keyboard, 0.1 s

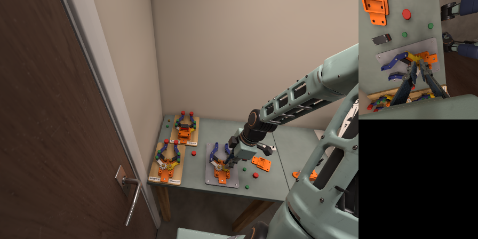R 212 668 371, -17 99 2, -15 0 -99, 12. Base. Camera 1536, 0 73 69, 100 0 0

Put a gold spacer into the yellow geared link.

> f2 x4
